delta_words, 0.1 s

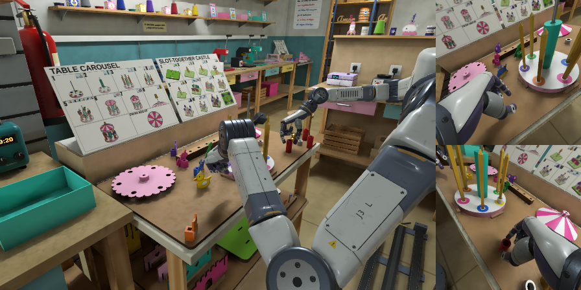R 304 412 1017, -6 93 -37, -99 0 15, 16, tips 15 25 124, 15 69 125, 6 43 74, -10 40 66, -22 39 59. L 39 384 690, 28 93 25, 66 0 -75, 11, tips 15 -28 125, 15 -65 126, 6 -43 74, -10 -40 66, -22 -39 59. Base. Camera 471, 0 39 92, 100 0 0

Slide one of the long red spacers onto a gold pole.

R right 0 close 5t500504500i500497500m500500500r500500500l500500500 L right 0 close 1t500500500i500500500m500500500r500500500l500500500 B500500500
